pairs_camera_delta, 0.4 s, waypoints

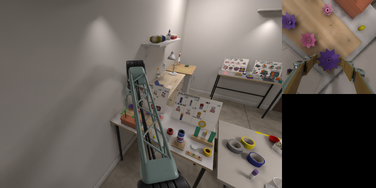R -110 133 1405, -2 85 52, -100 3 -9, 97. Base. Camera 884, 0 -86 -51

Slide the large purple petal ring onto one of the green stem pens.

position x=+21 y=-49 z=-149 rotation rx=-0.4 ry=-0.2 rz=-0.6 grip=-12 | base forward=+0 left=+0 turn_left=+0.0
